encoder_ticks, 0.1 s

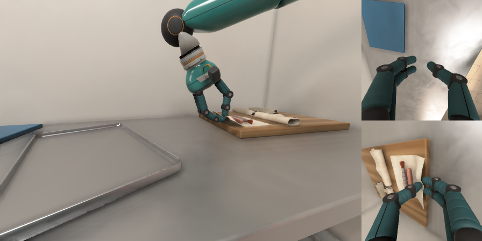R joints 128 59 -101 100 94 -101 -22, 512 -252 891, -4 -52 -85, 6 85 -53, 0, tips 0 -8 144, 12 9 146, -12 8 145. L joints 121 107 -78 120 104 -88 44, 442 367 982, 17 1 -99, -98 -6 -17, 21, tips 0 20 145, 12 -19 146, -12 -19 146. Torso joints 380. Base. Head -18 12. Camera 184 -29 957, 93 -30 -21, -31 -95 0
3507,2718,896,3183,3112,898,1793,0,0,-8,144,12,9,146,-12,8,145,3428,3267,1156,3408,3231,1048,2549,21,0,20,145,12,-19,146,-12,-19,146,380,0,0,2048,1844,2184

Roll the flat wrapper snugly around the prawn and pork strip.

3502,2741,908,3193,3117,918,1784,1,0,-8,145,12,9,147,-12,9,146,3429,3267,1157,3409,3231,1048,2549,21,0,20,145,12,-19,147,-12,-19,146,380,0,0,2048,1844,2184
